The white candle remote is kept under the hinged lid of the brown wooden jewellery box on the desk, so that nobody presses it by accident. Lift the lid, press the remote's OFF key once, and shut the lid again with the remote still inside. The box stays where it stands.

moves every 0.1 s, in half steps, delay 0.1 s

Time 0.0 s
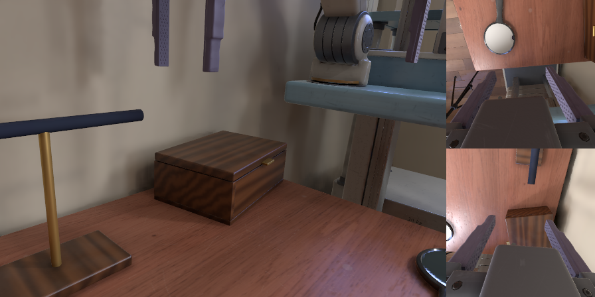C516 R488505354500600500426500567080e535420406 L569499349500600500426500567080e630406376

hold
R506502503500506500500
R515506511500514500494
R530512523500530500500
R547518538500546500494
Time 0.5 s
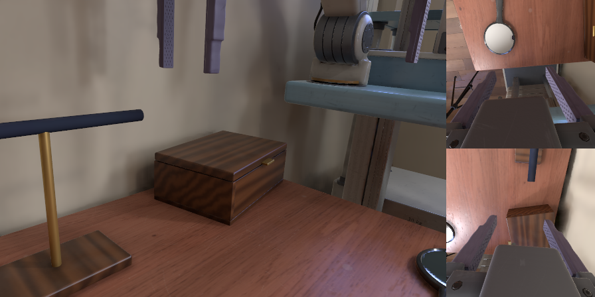C516 R490506355500600500431500572074e537418407 L569499349500600500426500567080e630406376

R560524549500560500500
R569528554500568500496
R573532556500572500500
R575534558500574500495
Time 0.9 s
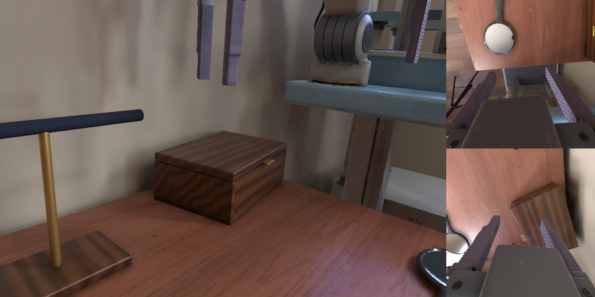C516 R501511364500600500462500592065e544413413 L569499349500600500426500567080e630406376

R575538556500574500500
R571544552500574498495
R566550548500572498500
R560558545500572498496
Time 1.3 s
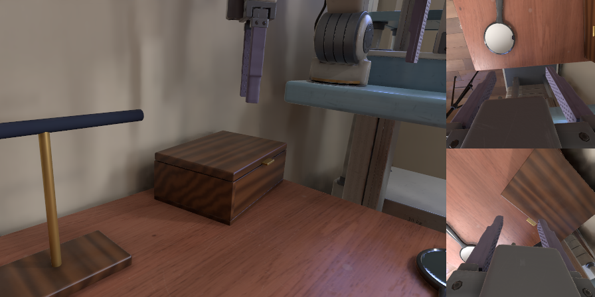C516 R513518373500600500504500600055e549410419 L569499349500600500426500567080e630406376

R552564542500572500500
R545570534500572500500
R534566525500558500500
R521554514500540500500
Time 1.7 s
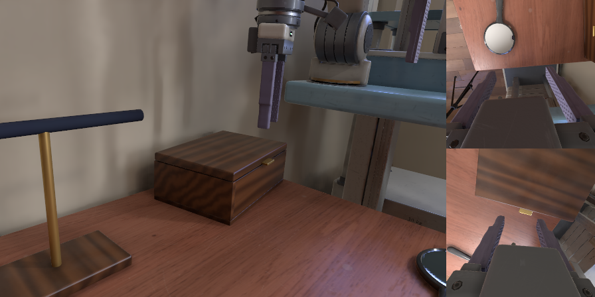C516 R521530379500600500543500590051e550410418 L569499349500600500426500567080e630406376

R511534507500520500500
R504518502500508500503
hold
R500502500500500500496
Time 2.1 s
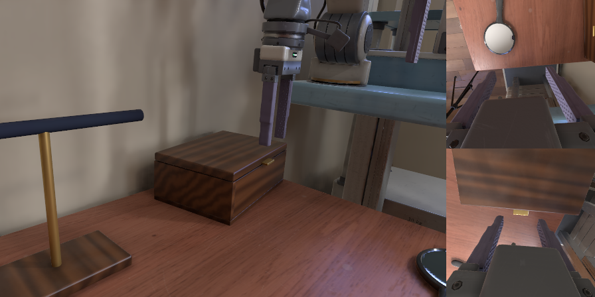C516 R523534380500600500551500586054e548411415 L569499349500600500426500567080e630406376

hold
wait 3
R500508500
R500520500500500500495
R500540500
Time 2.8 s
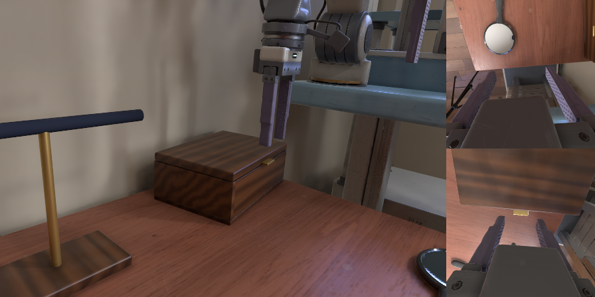C516 R523535380500600500551500586050e548412414 L569499349500600500426500567080e630406376

R500552502
R500552502
R500540502
R500524500
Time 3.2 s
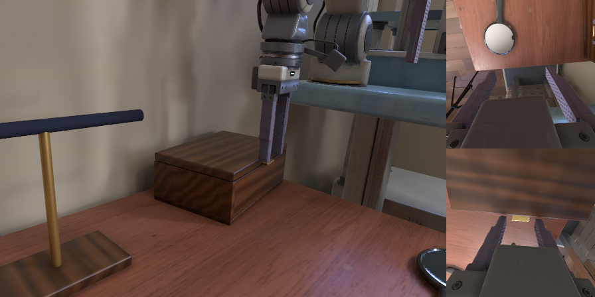C516 R523543380500600500551500586045e543415408 L569499349500600500426500567080e630406376

R500510500500500500503
hold
R500500500500500500481
hold
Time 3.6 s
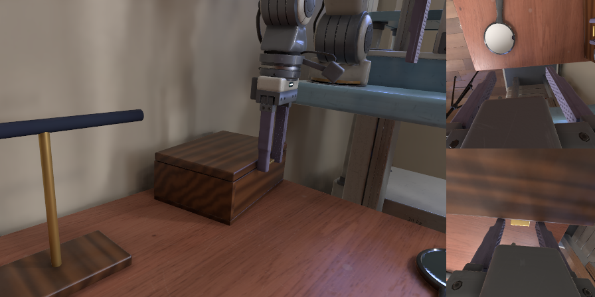C516 R523545380500600500551500586048e543416407 L569499349500600500426500567080e630406376

hold
hold
hold
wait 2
R500500500500500500497
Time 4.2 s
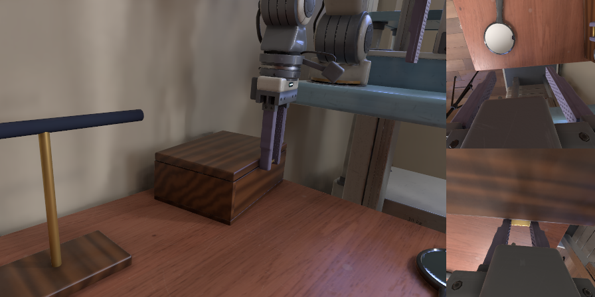C516 R523545380500600500551500586030e543416407 L569499349500600500426500567080e630406376

R500498500
R500488500
R500472502
R496448504
R491428507502500502500
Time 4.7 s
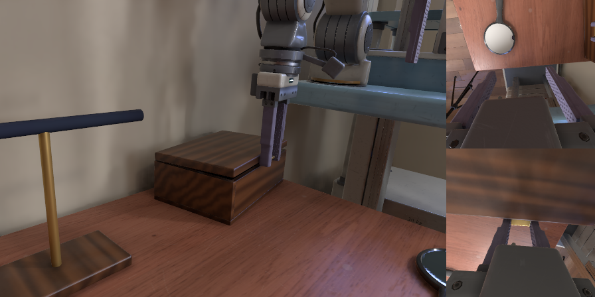C516 R523542380500600500551500586030e543415408 L569499349500600500426500567080e630406376

R479410514505500506500
R466402521505500510508
R452398530507500513507
R441400537510500517500
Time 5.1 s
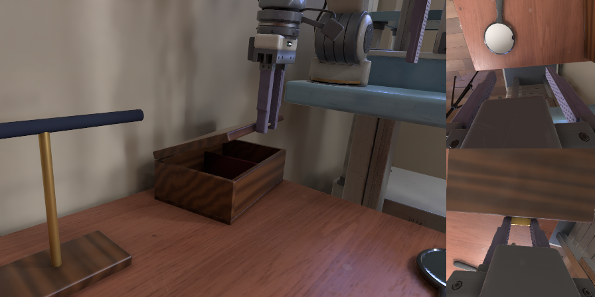C516 R518526383496600502551500586030e552409421 L569499349500600500426500567080e630406376

R428408544512500519500
R416420551514500521500
R407434556514502525500
R401450559516502527500
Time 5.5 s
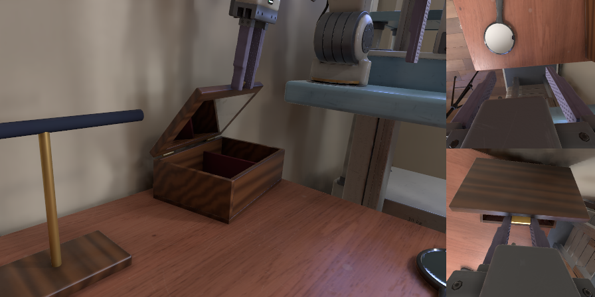C516 R505511391486599509551500586030e556407429 L569499349500600500426500567080e630406376

R407468556514500527500
R416482549514500523500
R433492538512500519500
R452498528509500513514
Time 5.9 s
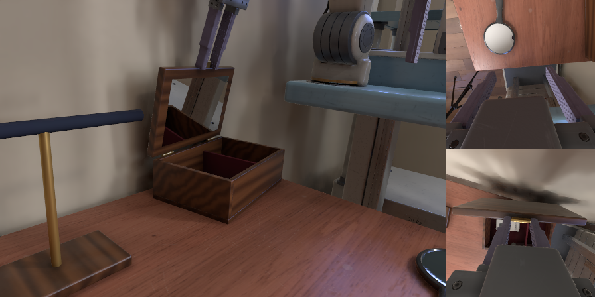C516 R491507400473595516551500586030e555407430 L569499349500600500426500567080e630406376

R471502515
hold
R496504500500500502500
R500502500
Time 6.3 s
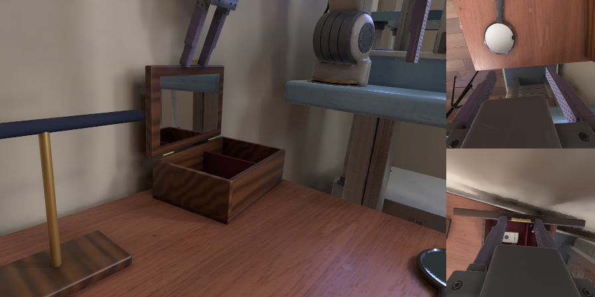C516 R487506402470594518552500586044e554407429 L569499349500600500426500567080e630406376

R508498495
R519494488
R544498472498500496500
R563512460493498491480
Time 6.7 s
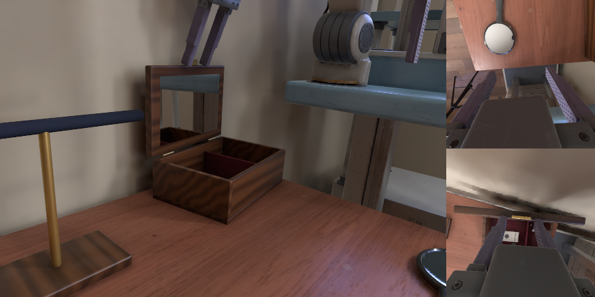C516 R490506400470594518552500586044e555407430 L569499349500600500426500567080e630406376

R567548458488500481500
R559582465484500473469
R544608472481500470500
R532618479481500468495
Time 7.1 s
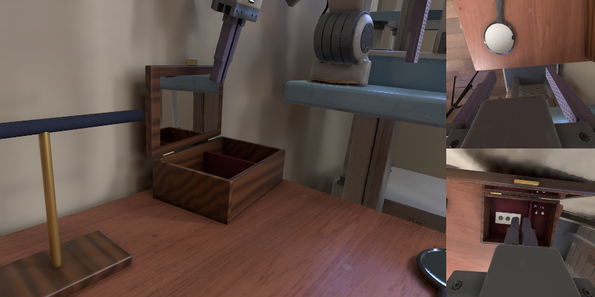C516 R500517393482598511552500586005e552408426 L569499349500600500426500567080e630406376

R523616486481500470500
R515606491484500473500
R510580497488500483500
R506554499493500491500
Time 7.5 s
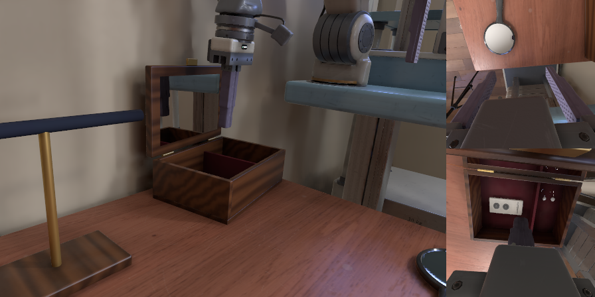C516 R503535391498600502552500586000e539413418 L569499349500600500426500567080e630406376

R502528500
hold
R500504500
hold
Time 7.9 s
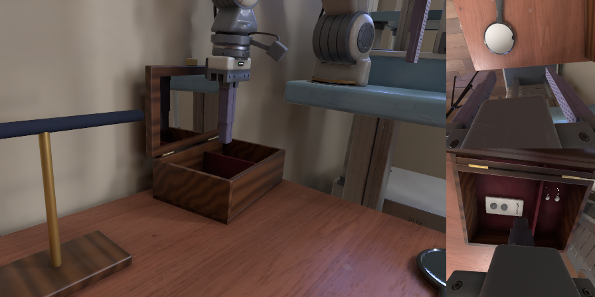C516 R503539391500600500552500586000e536415417 L569499349500600500426500567080e630406376

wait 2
R497504494
R493510485
R487526471
R483542461500502500500
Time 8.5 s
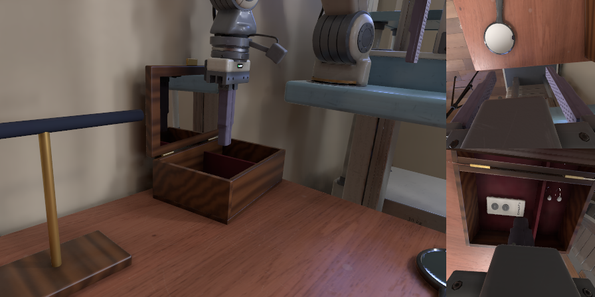C516 R502541389500600500552500586000e535416415 L569499349500600500426500567080e630406376

R483564461
R483578467
R488574479498502500500
R495562488
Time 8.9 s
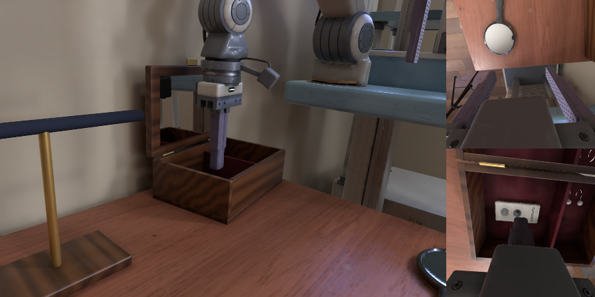C516 R500552384500600501552499585000e526424406 L569499349500600500426500567080e630406376

R498542496
R500530500
R500520500
hold
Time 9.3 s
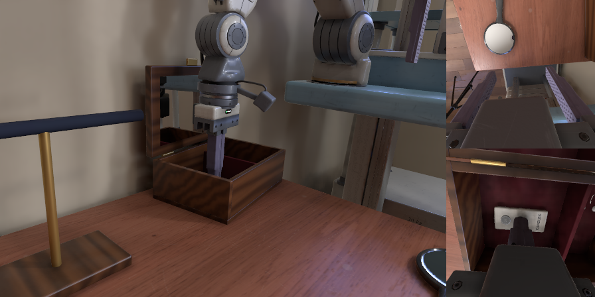C516 R499558383500600500553500585000e523427404 L569499349500600500426500567080e630405376

R498500500
R498482502
R498444500
R498404500500500500514
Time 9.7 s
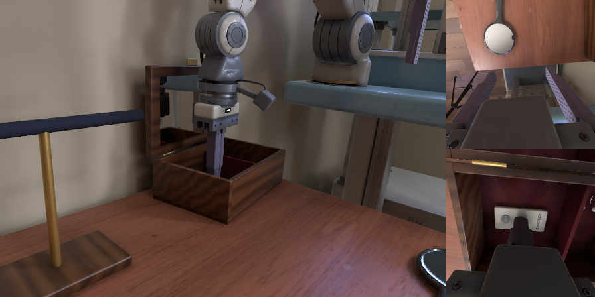C516 R499555383500600500553500585000e525426405 L569499349500600500426500567080e630406376

R496376502502500504509
R495364506507500507525
R493358511511500515500
R489356515516500525523
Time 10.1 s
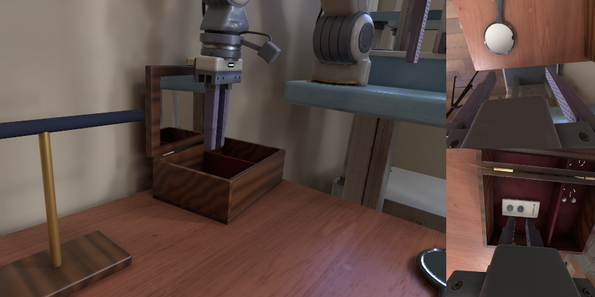C516 R498533384496600502553500585025e538415415 L569499349500600500426500567080e630406376

R484358523519500530500
R477364536521500532506
R467384555521500530500
R458408570519502528500
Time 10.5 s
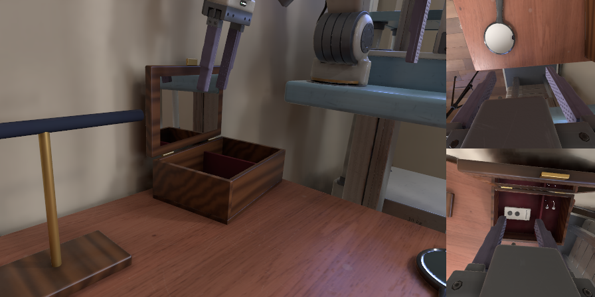C516 R495510389478597513552500585046e552408425 L569499349500600500426500567080e630406376

R462442568514502521500
R471472555
R483492532
hold
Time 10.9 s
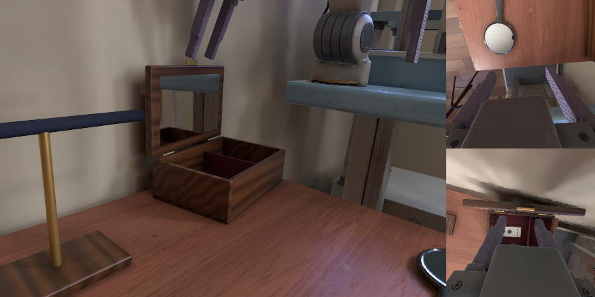C516 R489503399470594519553500585046e556407430 L569499349500600500426500567080e630406376

hold
hold
R495506506500498500503
R489512513500498500497
R485518517
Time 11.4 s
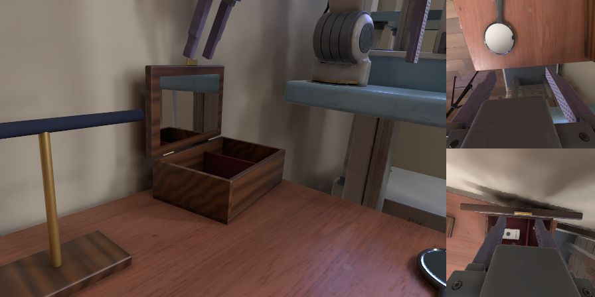C516 R489503400470593519553500585045e555407430 L569499349500600500426500567080e630406376

R487520515
R491516509
hold
hold
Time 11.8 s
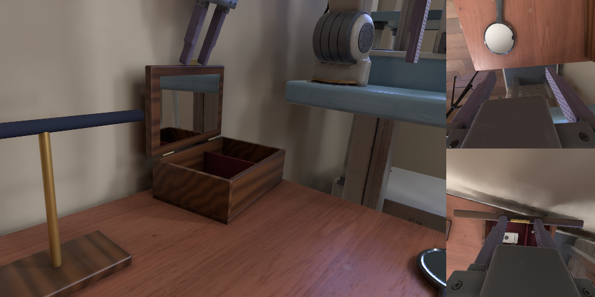C516 R487506402470593519552500585043e554407430 L569499349500600500426500567080e630406376

R498502502500500500485
hold
R500502502
hold
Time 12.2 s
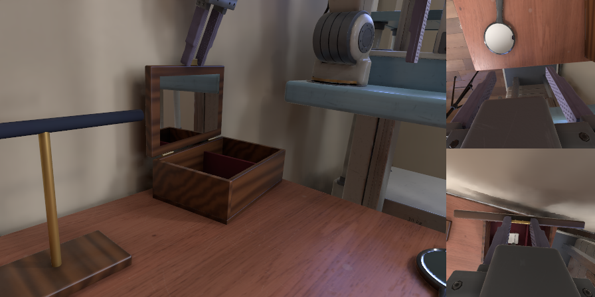C516 R486506402470593518552500585030e554407430 L569499349500600500426500567080e630406376

R502502500500500500497
R514502495500500496500
R529502485497500492500
R554506471493500487500
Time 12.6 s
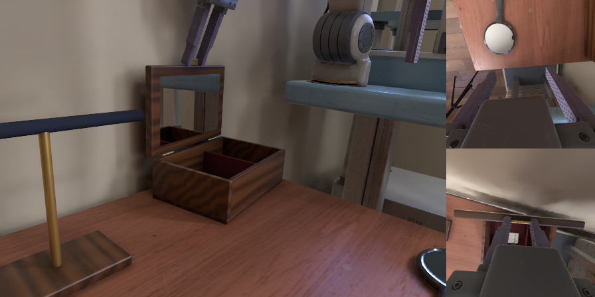C516 R488506401471594518552500585030e554407430 L569499349500600500426500567080e630406376

R573512460488500483500
R588524450486502477500
R596536446486502475500
R597552443486500475500
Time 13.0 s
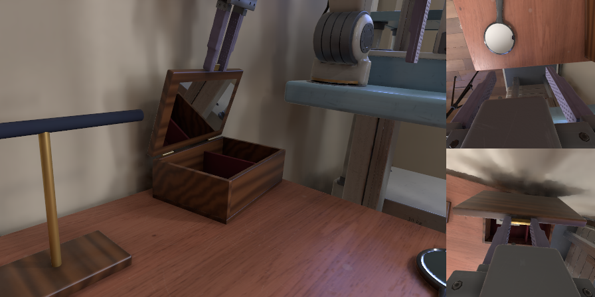C516 R501509393481597512553500585030e556407430 L569499349500600500426500567080e630406376

R593566444486500475500
R586580448486500477500
R576588455488500481500
R561594465489500485500
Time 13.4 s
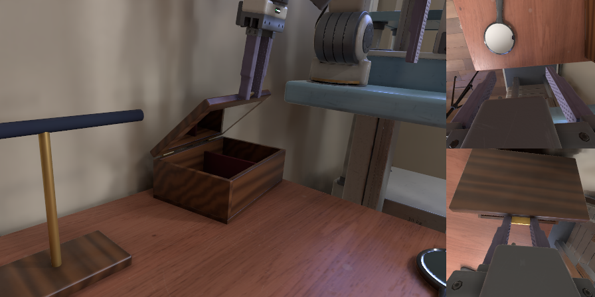C516 R515521385493600504553500585030e553408424 L569499349500600500426500567080e630406376

R546594472493500487508
R532588481495500490507
R521576486495500494500
R513560493498500496500
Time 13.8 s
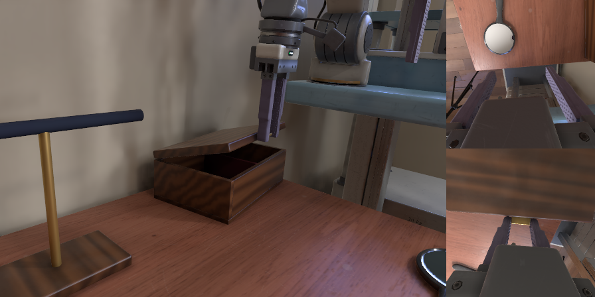C516 R522537381499600501553500585030e547412414 L569499349500600500426500567080e630406376

R506544495
R504530498
R502520498
R500514500
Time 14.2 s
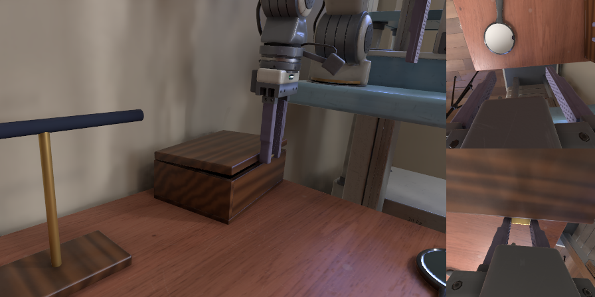C516 R522543380500600500553500585030e544415409 L569499349500600500426500567080e630406376

R500508500
R500506500
R500506500
hold
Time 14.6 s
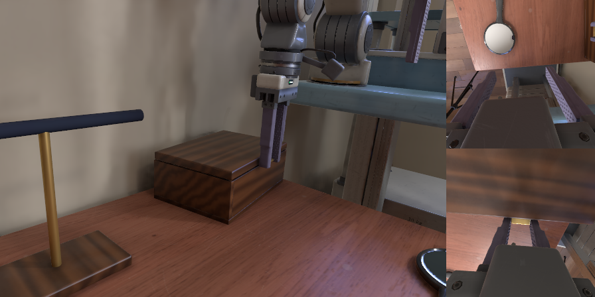C516 R523544380500600500553500585030e543416408 L569499349500600500426500567080e630406376

R500504500
hold
hold
R500500500
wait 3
R500500500500500500515
R500500500500500500514
hold
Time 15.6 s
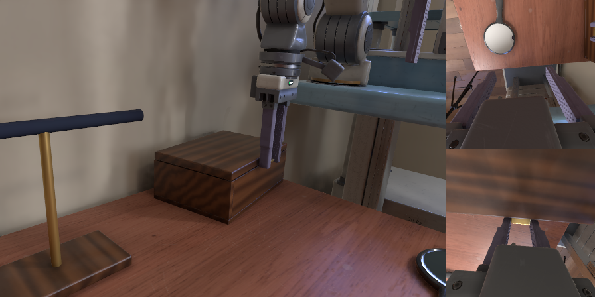C516 R523544380500600500553500585044e543416408 L569499349500600500426500567080e630406376

hold
R500494500500500500505
R502482500
R504458502500500500513
R509424507
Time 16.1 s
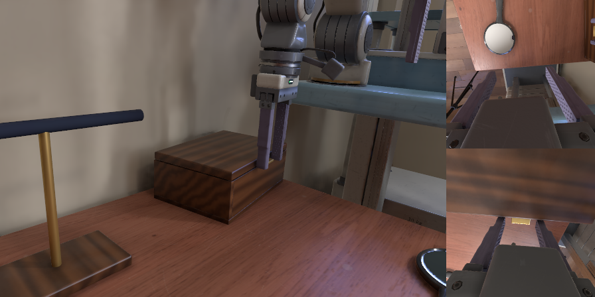C516 R523543380500600500553500585061e544414410 L569499349500600500426500567080e630406376

R515396515500500500513
R520382526
R523390532500500500505
R519414532
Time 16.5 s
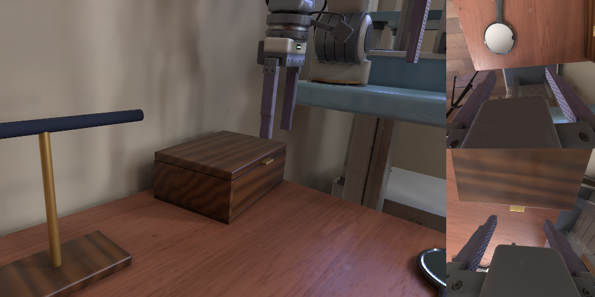C516 R525526383499600500553500585080e556407426 L569499349500600500426500567080e630406376

R514442527
hold
R503488508
hold
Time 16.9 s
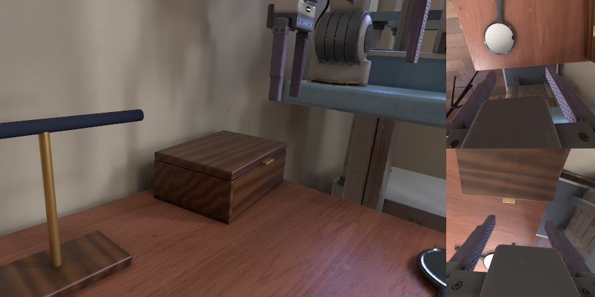C516 R527516387499600500553501585080e561406433 L569499349500600500426500567080e630406376

hold
R500500500
hold
hold
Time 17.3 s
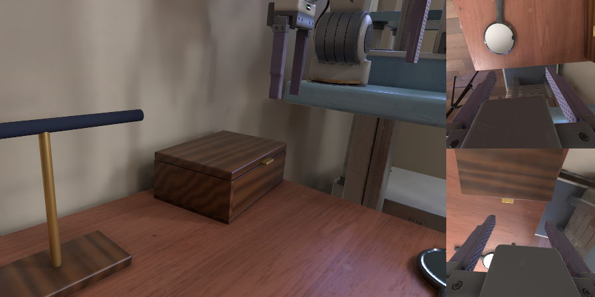C516 R527516387500600500553500585080e561406433 L569499349500600500426500567080e630406376

hold
hold
hold
hold
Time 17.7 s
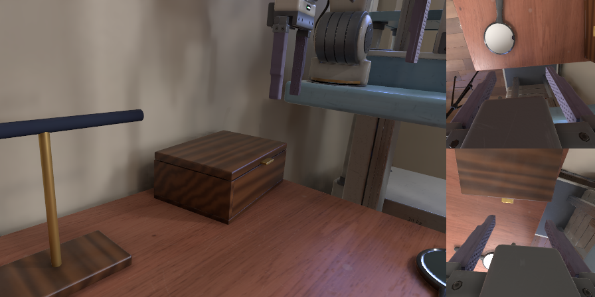C516 R527516387500600500553500585080e561406433 L569499349500600500426500567080e630406376

done
